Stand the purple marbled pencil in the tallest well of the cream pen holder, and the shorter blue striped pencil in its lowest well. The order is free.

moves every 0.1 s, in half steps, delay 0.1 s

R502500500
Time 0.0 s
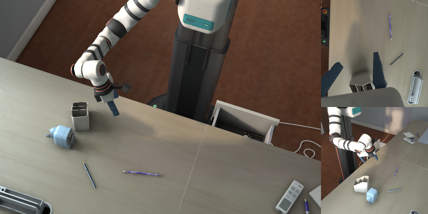C558 R482877476535590474508470405096e479841552

R504498500
R510494494498504496500
R518486484494510488500
R527478473489516480500
R537468463485522472500
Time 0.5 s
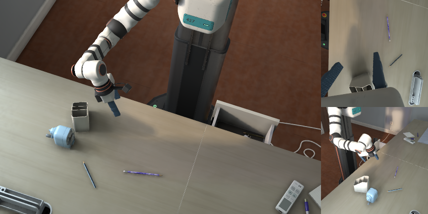C558 R483876474538588471503467406096e479842552

R545454455483528462500
R549438449483534450500
R549424445484538438500
R541408443486542426500
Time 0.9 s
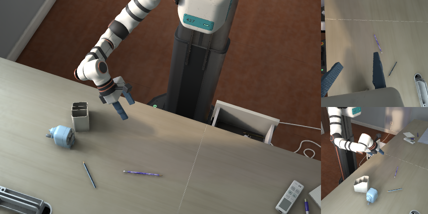C558 R492866464552571452473461412096e482843552

R529392443488546414500
R511380446491548400500
R487374452497546386500
R459376461501544372500
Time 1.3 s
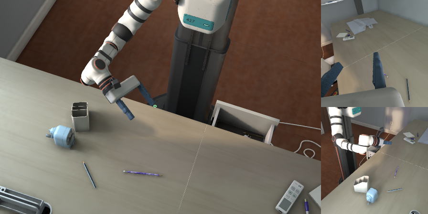C558 R498840450563522425424497435096e486846551

R429388470504538360500
R399412477508532350500
R365440477506534344500
R335476478504538342500
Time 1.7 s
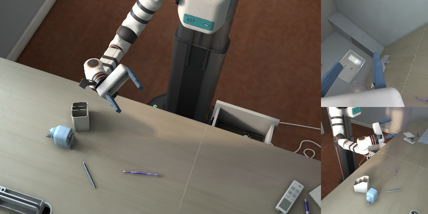C558 R483820445540477412442569456096e490848551

R329526480506536342500
R348582484508530338500
R388630485512524336500
R440664482514516336500
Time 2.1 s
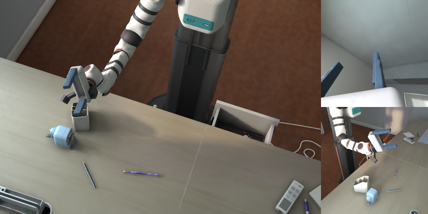C558 R447825440480471407539585465096e495850547

R495676478518510341500
R521642471531506383500
R520608483555500445500
R514570494562488482500
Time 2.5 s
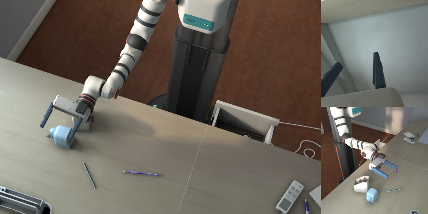C558 R442860436466520408594509467096e500850542

R518548504560480494500
R524536511554476495500
R530526517548474495500
R533518521544474493500
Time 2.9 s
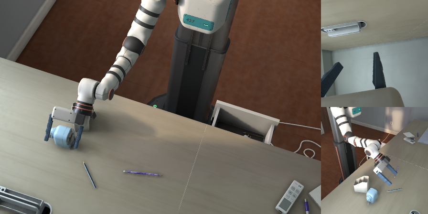C558 R446872435481560422598510483096e496844533

R533510523538474493500
R531504525532474493500
R529498525528476493500
R525494521522480493500
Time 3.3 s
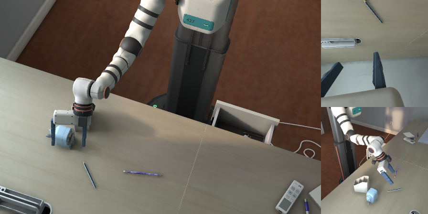C558 R453876441500582443599506508096e493838526

R522494517518484494500
R516494516514486496500
R510496510508490498500
R506496506
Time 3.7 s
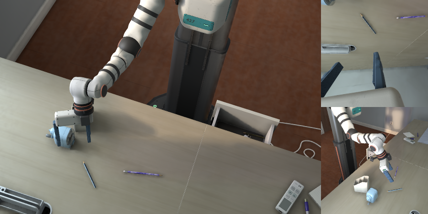C558 R457875444509588453598501520096e492836524

hold
hold
hold
hold
hold
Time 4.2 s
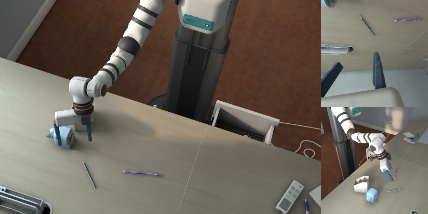C558 R457874445510588454598500521096e492836524

hold
R504496502
hold
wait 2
R502502500
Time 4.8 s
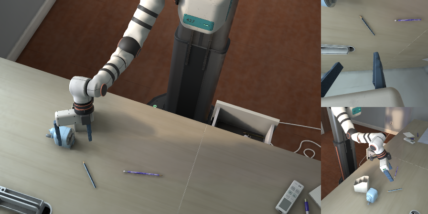C558 R457874445510588454598500521096e492836524

R502512500e498512500
R504526502e498528500
R504538502e500538500
R502548500e500540500
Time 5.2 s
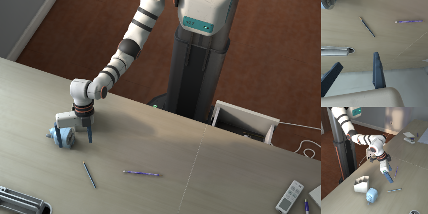C558 R458879445510588454598500521096e492839524

R502548500e500540500
R502540502e498540500
R502536502e498540500
R502536502e498540500
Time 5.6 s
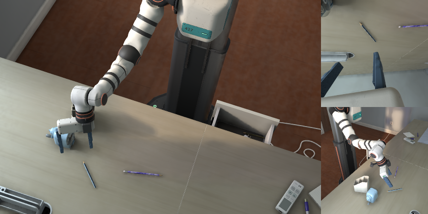C558 R457889444510588454598500521096e492848524

R502540502e498540500
R502538502e498540500
R502536502e498540500
R502538502e498540500
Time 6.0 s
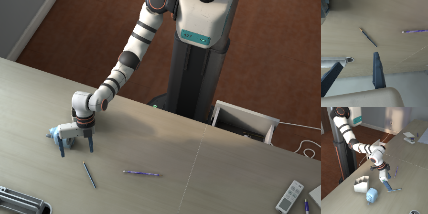C558 R457898445510588454598500521096e492857524

R502538502e500540500
R502530500e498538498
R502516500e498528498
hold
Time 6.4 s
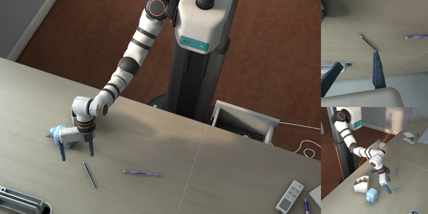C558 R457905445510588454598500521096e492866524

hold
hold
hold
R504520494500500500460
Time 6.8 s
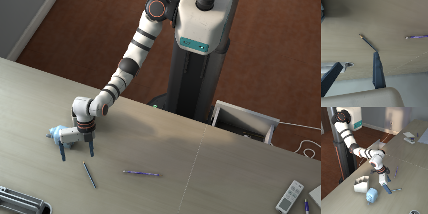C558 R457905445510588454598500521096e492867524

R506540488500500500460
R506552486500500500460
R504556486500500500460
R504550490500500500465
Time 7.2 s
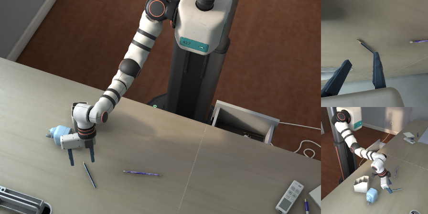C558 R458915442511588454598499522058e493866522

R502542496
R502530500
R504518502498502502492
R506508508
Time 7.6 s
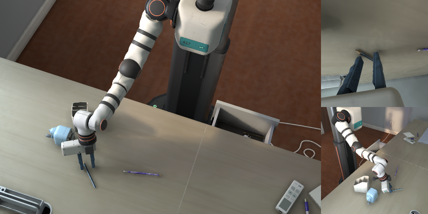C558 R458923441511588454598499522028e493863519

R510504514
hold
hold
R504502504
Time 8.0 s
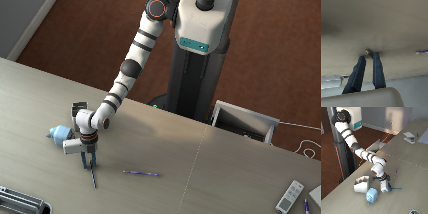C558 R459924442510588453598500521025e495866522

R504502504502498500495
hold
hold
hold
R504502504502500498480
